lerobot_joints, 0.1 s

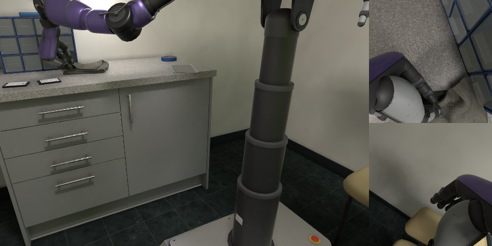R joints 65 3 -61 109 28 -117 72, 661 76 1198, 0 0 -100, 100 0 0, 168, tips 26 -19 216, 37 182 218, 7 183 219, -22 184 213, -49 181 180. L joints -52 14 124 62 46 -92 76, -554 997 963, 61 37 -70, 74 7 67, 0, tips 28 -69 216, 30 -95 218, 11 -79 110, -18 -75 98, -39 -74 89. Torso joints 629. Camera -663 -636 1231, 43 82 -39, 89 -46 0
{"right_j1.pos": 65.0, "right_j2.pos": 3.1, "right_j3.pos": -61.2, "right_j4.pos": 108.9, "right_j5.pos": 28.1, "right_j6.pos": -117.0, "right_j7.pos": 71.7, "right_grip.pos": 100, "right_thumb_x.pos": 26.2, "right_thumb_y.pos": -18.5, "right_thumb_z.pos": 216.2, "right_index_x.pos": 36.8, "right_index_y.pos": 182.4, "right_index_z.pos": 218.3, "right_middle_x.pos": 7.0, "right_middle_y.pos": 183.1, "right_middle_z.pos": 219.3, "right_ring_x.pos": -21.9, "right_ring_y.pos": 183.8, "right_ring_z.pos": 212.8, "right_little_x.pos": -49.1, "right_little_y.pos": 180.8, "right_little_z.pos": 180.0, "left_j1.pos": -51.6, "left_j2.pos": 13.5, "left_j3.pos": 124.3, "left_j4.pos": 62.2, "left_j5.pos": 46.4, "left_j6.pos": -91.8, "left_j7.pos": 75.7, "left_grip.pos": 0, "left_thumb_x.pos": 28.3, "left_thumb_y.pos": -69.2, "left_thumb_z.pos": 215.7, "left_index_x.pos": 30.1, "left_index_y.pos": -95.2, "left_index_z.pos": 217.6, "left_middle_x.pos": 11.4, "left_middle_y.pos": -79.0, "left_middle_z.pos": 109.7, "left_ring_x.pos": -17.8, "left_ring_y.pos": -75.3, "left_ring_z.pos": 97.8, "left_little_x.pos": -38.6, "left_little_y.pos": -73.7, "left_little_z.pos": 89.2, "t1.pos": 629.2}

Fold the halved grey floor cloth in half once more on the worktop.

{"right_j1.pos": 65.0, "right_j2.pos": 3.1, "right_j3.pos": -61.2, "right_j4.pos": 108.9, "right_j5.pos": 28.1, "right_j6.pos": -117.0, "right_j7.pos": 71.7, "right_grip.pos": 100, "right_thumb_x.pos": 26.1, "right_thumb_y.pos": -18.5, "right_thumb_z.pos": 216.2, "right_index_x.pos": 36.9, "right_index_y.pos": 182.3, "right_index_z.pos": 218.3, "right_middle_x.pos": 6.9, "right_middle_y.pos": 183.1, "right_middle_z.pos": 219.3, "right_ring_x.pos": -22.0, "right_ring_y.pos": 183.8, "right_ring_z.pos": 212.8, "right_little_x.pos": -49.1, "right_little_y.pos": 180.7, "right_little_z.pos": 180.0, "left_j1.pos": -53.0, "left_j2.pos": 14.4, "left_j3.pos": 125.1, "left_j4.pos": 59.0, "left_j5.pos": 48.0, "left_j6.pos": -92.8, "left_j7.pos": 74.0, "left_grip.pos": 0, "left_thumb_x.pos": 30.4, "left_thumb_y.pos": -97.5, "left_thumb_z.pos": 204.5, "left_index_x.pos": 33.9, "left_index_y.pos": -68.6, "left_index_z.pos": 206.4, "left_middle_x.pos": 11.3, "left_middle_y.pos": -79.0, "left_middle_z.pos": 109.7, "left_ring_x.pos": -18.1, "left_ring_y.pos": -76.0, "left_ring_z.pos": 97.1, "left_little_x.pos": -37.7, "left_little_y.pos": -73.6, "left_little_z.pos": 89.4, "t1.pos": 629.3}
